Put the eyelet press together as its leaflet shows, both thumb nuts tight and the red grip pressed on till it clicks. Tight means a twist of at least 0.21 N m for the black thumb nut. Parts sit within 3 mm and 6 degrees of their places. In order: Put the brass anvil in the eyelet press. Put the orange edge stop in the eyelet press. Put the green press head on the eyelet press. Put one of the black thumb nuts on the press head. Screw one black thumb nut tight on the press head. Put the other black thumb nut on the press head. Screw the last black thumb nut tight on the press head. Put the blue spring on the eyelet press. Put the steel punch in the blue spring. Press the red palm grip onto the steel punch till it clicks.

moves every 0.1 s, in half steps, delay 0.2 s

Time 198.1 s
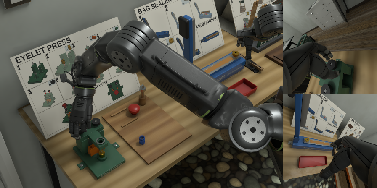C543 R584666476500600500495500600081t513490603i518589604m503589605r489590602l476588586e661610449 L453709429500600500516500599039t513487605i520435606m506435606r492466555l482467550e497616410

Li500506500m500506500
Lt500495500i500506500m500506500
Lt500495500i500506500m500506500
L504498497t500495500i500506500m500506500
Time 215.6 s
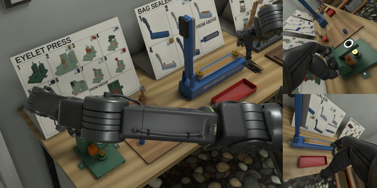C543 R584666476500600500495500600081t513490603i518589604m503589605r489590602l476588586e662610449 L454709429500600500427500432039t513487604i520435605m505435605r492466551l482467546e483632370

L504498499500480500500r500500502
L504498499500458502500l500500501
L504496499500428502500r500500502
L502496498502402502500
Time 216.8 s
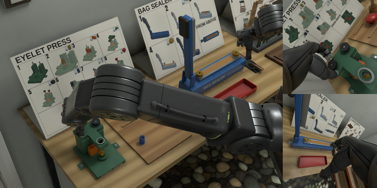C543 R584666476500600500495500600081t513490603i518589604m503589605r489590602l476588586e661610449 L454708430501600500542499409038t512486604i520435605m505435605r492466556l482467550e491609368

L504500497500378502500
L504500497500380502500e531488612
L506500497498398500500
L506502497498420500500
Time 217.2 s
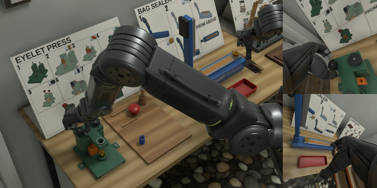C543 R584666476500600500495500600081t513490603i518589604m503589605r489590602l476588586e661610449 L453708430500600500592500460038t512486604i520435605m505435605r492466556l482467550e496601385

L506500499500450498500
hold
L504498499500492500500
Lt500498500i500502500m500503500
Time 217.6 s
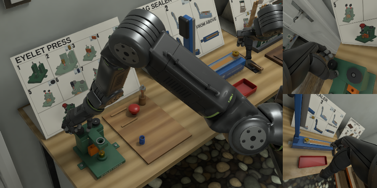C543 R584666476500600500495500600081t513490603i518589604m503589605r489590602l476588586e661610449 L454709430500600500600500510038t512486604i520435605m505435605r492466556l482467550e499601397

Lt500496500i500505500m500505500
Lt500496500m500505500
Lt500496500i500505500m500505500
Lt500496500i500504500m500505500
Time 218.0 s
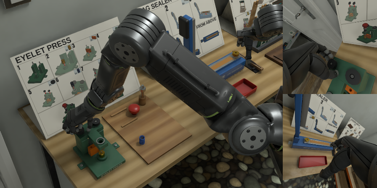C543 R584666476500600500495500600081t513490603i518589604m503589605r489590602l476588586e661610449 L454709430500600500599500513035t513485604i520437605m505437605r492466556l482467550e499601398

Li500504500m500505500
L502498498t500497500i500504500m500505500
Lt500496500i500504500m499500500
Li500505500m500499500
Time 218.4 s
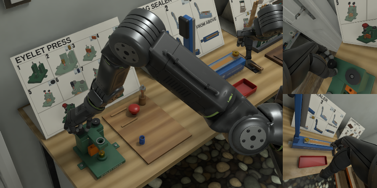C543 R584666476500600500495500600081t513490603i518589604m503589605r489590602l476588586e661610449 L454709430500600500599500513024t513480604i520443605m505443605r492466556l482467550e499601398

Lt500496499i499502499m500504498
Lt501484495i499508497m500510496r500500498l500500499
L502498498t502477492i498512496m499513495l500500498
Lr500500497l501500498
Lm500512496l501500498
Lr500500498l501500498
Lr500500498l500500498
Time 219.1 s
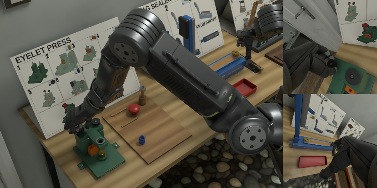C543 R584666476500600500495500600081t513490603i518589604m503589605r489590602l476588586e661610449 L454709430500600500599500513018t513477604i520446605m504445605r492466553l483467548e499602398

Lt501478492r500500498l500500498
hold
Lr500500498l500500498
L502496498500504500500
L502496498500512500500
L502496498500524500500r500499498l500499499
L502498498500536500500
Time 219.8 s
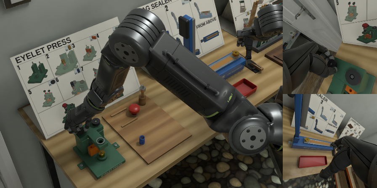C543 R584666476500600500495500600081t513490603i518589604m503589605r489590602l476588586e661610449 L454709430500600500599500513018t513477604i520446605m506445605r492466550l482467544e499601398

L504498497500544500500t501475490i498512496m499513495
L504496497502548500500t500471488i498514495m499514494r499499499l500499499
L504498499502544500500t499469486i498516494m499514493
L504498499500538500500
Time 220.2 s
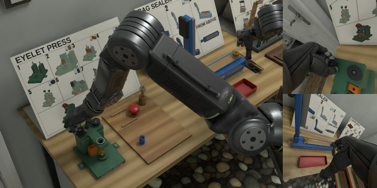C543 R584666476500600500495500600081t513490603i518589604m503589605r489590602l476588586e661610449 L454709430500600499600500495018t516477604i520446605m505446605r492465548l482466543e499601394

L504498499500526500500t497469486r500499499l500499500
L504498499500516500500t496470486
hold
hold
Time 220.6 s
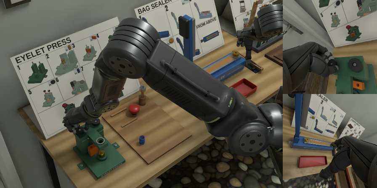C543 R584666476500600500495500600081t513490603i518589604m503589605r489590602l476588586e661610449 L454709429500600500596500473017t518476604i520446605m504447605r491464547l482465543e497601388

Lt494470486m501513494
hold
hold
L504496499500508500500t493470486
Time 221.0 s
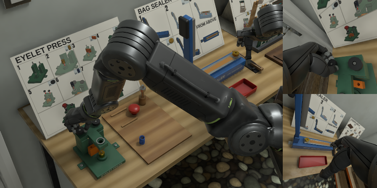C543 R584666476500600500495500600081t513490603i518589604m503589605r489590602l476588586e661610449 L454709430500600500596500470017t518476604i520446605m504447605r492464547l482465543e496601387

L504496499500518500500
L504496499500530500500
L504496499500540500500
L504496499500548500500t492470486
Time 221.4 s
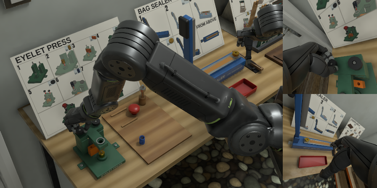C543 R584666476500600500495500600081t513490603i518589604m503589605r489590602l476588586e661610449 L454709430500600500594500467017t517476604i520446605m505446605r492464547l482465543e496601386

L504496499500550500500
L504496499502544500500
L504496499502534500500
L504496499500522500500
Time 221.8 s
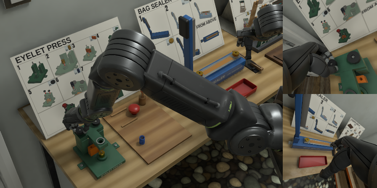C543 R584666476500600500495500600081t513490603i518589604m503589605r489590602l476588586e662610449 L454709430500600499584500445017t517476604i520446605m505446605r492464547l482465543e494603380

Lt490470486
hold
hold
hold
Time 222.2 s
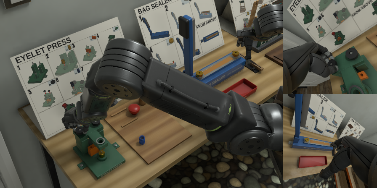C543 R584666476500600500495500600081t513490603i518589604m503589605r489590602l476588586e662610449 L454709430500600500575500434017t517476604i520446605m504446605r492464547l482465543e494604376

Lt493476490i498511496m501511495
Lt496492498i499504499m501504499
Lt500501500i500499500m500499500
Li500499500m500499500
Lt499502500i500499500m500498500
Lt499502500i500498500m500498500
Lt498506500i500495500m500495500r500501501l500501501
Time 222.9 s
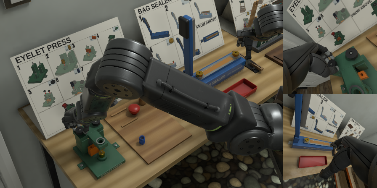C543 R584666476500600500495500600081t513490603i518589604m503589605r489590602l476588586e661610449 L454709430500600500574500433021t518478604i521444605m504444605r492464547l482465543e494604376

Lt496509500i499491500m501490499
Lt496507500r500502505l500502504
Lm501496500r500501504l500501503
Lt498501500l501501505
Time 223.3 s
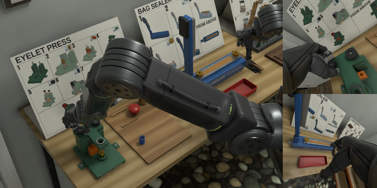C543 R584666476500600500495500600081t513490603i518589604m503589605r489590602l476588586e661610449 L454708430500600500574500433034t516485604i521438605m504436605r492465548l482465543e494604376

Lr500500502
L502496498l501501503
L502484498r500500502
L504472497t500497500i500503500m501503500r500500503l500500501
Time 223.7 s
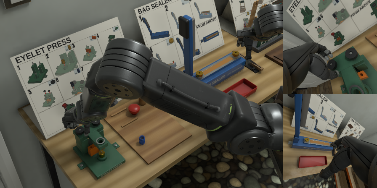C543 R584666476500600500495500600081t513490603i518589604m503589605r489590602l476588586e661610449 L454708430500600500574500433039t513487604i520435605m505434605r492466552l482467548e494604376

L519464503t500495500
L540464507t501485498i499508499m500507498r500500499l500499499
L557472512t500498500i500501500m500501500r500500501l500500501e525466512
L570482514t499502500l500500501
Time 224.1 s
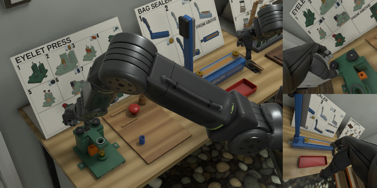C543 R584666476500600500495500600081t513490603i518589604m503589605r489590602l476588586e661610449 L455704430500600500574500433033t513484604i520437605m506437605r492466555l482467550e495601376

L578490516t499506501
L582494517
L584498515e511490514
L582502514
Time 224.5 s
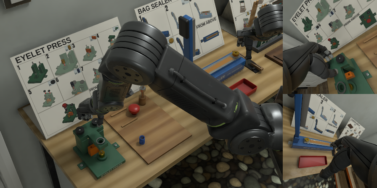C543 R584666476500600500495500600081t513490603i518589604m503589605r489590602l476588586e661610449 L467701433500600500574500433032t513483604i520438605m505438605r492466556l482467550e499596377

L581508510
L581514508
L580522504e484520515
L578526502
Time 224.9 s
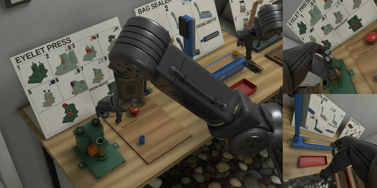C543 R584666476500600500495500600081t513490603i518589604m503589605r489590602l476588586e661610449 L480702435499600499574500433032t513483604i520438605m505438605r492466556l482467550e500595379

L576532502
L572538503
L567548500e460566526
L559554499
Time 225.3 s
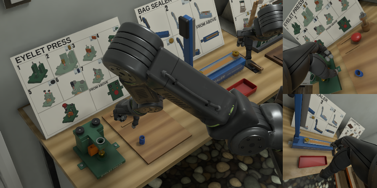C543 R584666476500600500495500600081t513490603i518589604m503589605r489590602l476588586e661610449 L493707436500600499574500433032t513483604i520438605m505438605r492466556l482467550e497599381

L542556498
L526552499
L512544500
L506532499
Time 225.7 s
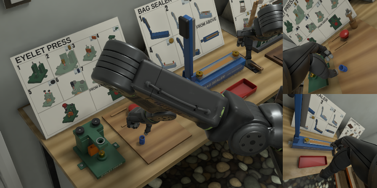C543 R584666476500600500495500600081t513490603i518589604m503589605r489590602l476588586e661610449 L502716437500600499574500433032t513483604i520438605m505438605r492466556l482467550e490611385

L504518497
hold
hold
hold
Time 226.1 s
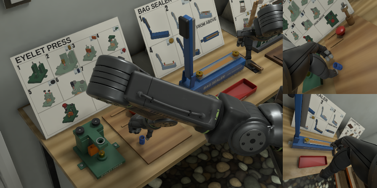C543 R584666476500600500495500600081t513490603i518589604m503589605r489590602l476588586e661610449 L503722437500600499574500433032t513483604i520438605m505438605r492466556l482467550e487620386

hold
hold
L500498500
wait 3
L502502498
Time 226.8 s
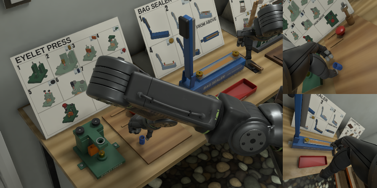C543 R584666476500600500495500600081t513490603i518589604m503589605r489590602l476588586e661610449 L503722437500600500574500433032t513483604i520438605m505438605r492466556l482467550e487621385

L504508497
L504512497
L503516495
L503518495e494522501
L504518497
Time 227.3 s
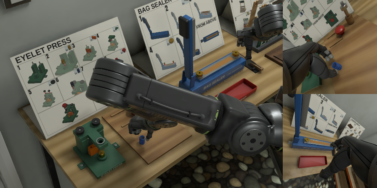C543 R584666476500600500495500600081t513490603i518589604m503589605r489590602l476588586e661610449 L503723437500600500574500433032t513483604i520438605m505438605r492466556l482467550e486622385

L504514497
L502510498
hold
hold
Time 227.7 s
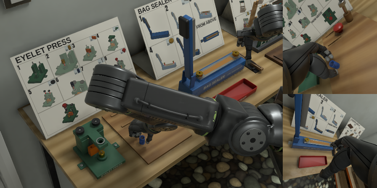C543 R584666476500600500495500600081t513490603i518589604m503589605r489590602l476588586e661610449 L503726437500600499574500433032t513483604i520438605m505438605r492466556l482467550e485626385

hold
Lt500496500i500503500m500503500
Lt500494500i500505500m500505500
Li500505500m500505500
Lt500495500i500505500m500505500
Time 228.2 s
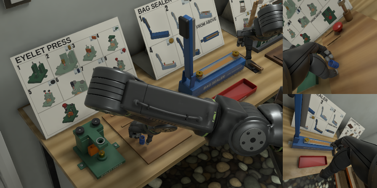C543 R584666476500600500495500600081t513490603i518589604m503589605r489590602l476588586e661610449 L503727437500600499574500433031t513483604i520438605m505438605r492466556l482467550e485627385

Lt500496500i500505500m500505500
Lt500496500i500505500m500505500
Lt500496500i500506500m500505500
Lt500496500i500506500m500505500
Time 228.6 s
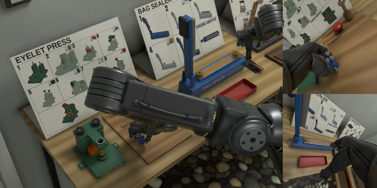C543 R584666476500600500495500600081t513490603i518589604m503589605r489590602l476588586e661610449 L503727437500600500574500433018t513476604i520445605m505445605r492466556l482467550e485627385

Lt500499500i500501500m500501500
Lt501494498i499502499m500502499r500500499l500500499
Lt501489497i499504498m500504498r500500497l500500498
Lt501488496i499505498l501500498
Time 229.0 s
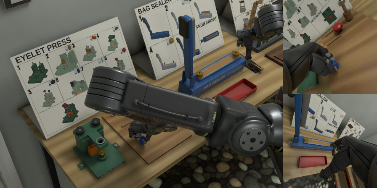C543 R584666476500600500495500600081t513490603i518589604m503589605r489590602l476588586e661610449 L503727437500600500574500433013t513475605i521449606m506449606r492466556l482467550e485627385

Li499507498m499506498l501500498
Lr500500498l501500498
Lr500500498
L502490498r500500498l500500498
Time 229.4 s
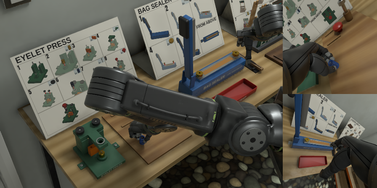C543 R584666476500600500495500600081t513490603i518589604m503589605r489590602l476588586e661610449 L503727437500600500574500433011t512473604i520449605m506448606r492466553l483467548e485627385

L504476497
L499456496r500500498l500500498
L495436495
L484426493e540396499
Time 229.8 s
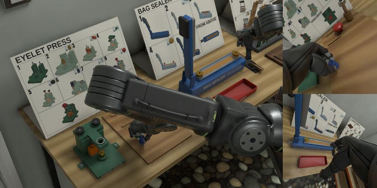C543 R584666476500600500495500600081t513490603i518589604m503589605r489590602l476588586e661610449 L503726436500600500574500433011t512473604i520449606m505449605r492466551l482467546e485625385

L472422489r500499498l500499498
L460428483
L450434481
L443444476e547428467
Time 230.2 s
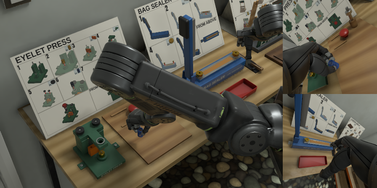C543 R584666476500600500495500600081t513490603i518589604m503589605r489590602l476588586e661610449 L501715436500600500574500433011t512473604i520449606m505449605r492466549l482467545e491610385

L435452469r499499499l500499499
L432462462
L433468455
L432474451
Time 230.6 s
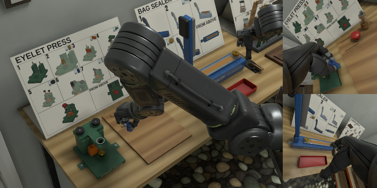C543 R584666476500600500495500600081t513490603i518589604m503589605r489590602l476588586e661610449 L491705432500600500574500433011t512473604i520449606m505449605r492465548l482466543e499597379

L432480451e514486463
L435490457
L441502466
L457514475
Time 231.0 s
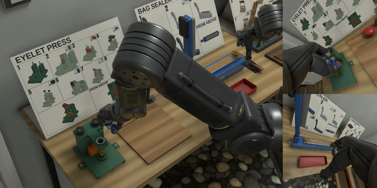C543 R584666476500600500495500600081t513490603i518589604m503589605r489590602l476588586e661610449 L479701425500600500574500433011t512473604i520449606m505449605r491465547l482465543e503593370

L475520484
L488520492
hold
L502504498
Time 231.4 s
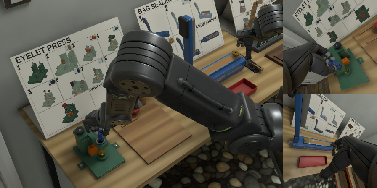C543 R584666476500600500495500600081t513490603i518589604m503589605r489590602l476588586e661610449 L471702420500600500574499433011t512473604i520449606m505449605r491465547l482465543e501595367

hold
hold
hold
L502500500503500504500
L502500500505500505500
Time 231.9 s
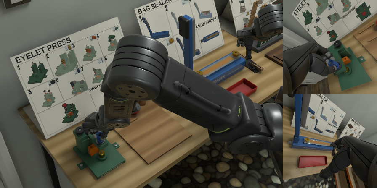C543 R584666476500600500495500600081t513490603i518589604m503589605r489590602l476588586e661610449 L470704420500600500574500433011t512473604i520449606m505449605r491465547l482465543e500596367

L504500499506500509500
L504500499506500509500
L504500499
hold
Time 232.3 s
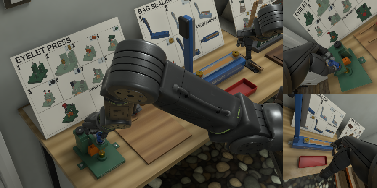C543 R584666476500600500495500600081t513490603i518589604m503589605r489590602l476588586e661610449 L470704420497600501574503433010t512473604i520449606m505450605r491465547l482465543e499598365

Lt502490498i498507498r500499500
hold
hold
hold
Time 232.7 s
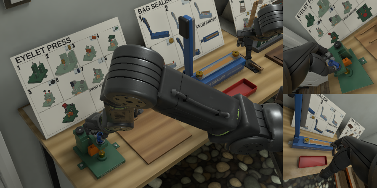C543 R584666476500600500495500600081t513490603i518589604m503589605r489590602l476588586e661610449 L470705420495600503574506433011t512473604i520449606m505450605r491464547l482465543e498599364

hold
L504500497
hold
L504502497
L502502498
